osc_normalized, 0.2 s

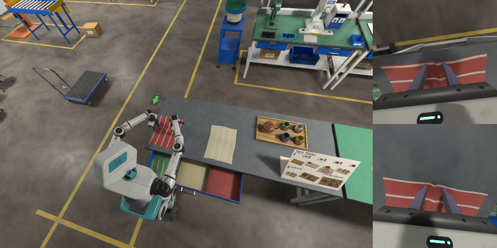R 627 -92 814, 0 5 -100, -100 -3 0, 49. L 620 123 814, 0 -4 -100, 100 3 0, 48. Base. Camera -67 -536 2284, 47 22 -85, 30 -95 -8

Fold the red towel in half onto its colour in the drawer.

[0.000, 0.000, 0.000, 0.000, 0.000, 0.000, 0.23, 0.000, 0.000, 0.000, 0.000, 0.000, 0.000, 0.16, 0.000, 0.000, 0.000]
